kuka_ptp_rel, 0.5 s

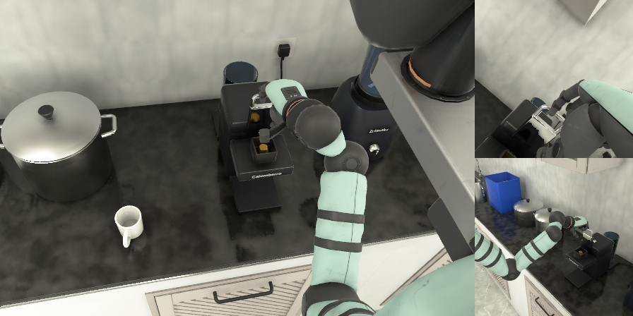R joints 17 26 106 -46 -68 30, 626 -59 370, 38 -3 -92, 92 9 38, 31, tips 15 15 124, 23 78 126, 5 44 74, -11 40 66, -27 38 59. Torso joints 480. Camera 27 184 1026, 58 -17 -80, -20 -98 7

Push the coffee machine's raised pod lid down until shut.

PTP_REL {A1 -0.60, A2 1.67, A3 -3.58, A4 7.84, A5 2.08, A6 -2.67}
GRIP(31.6)
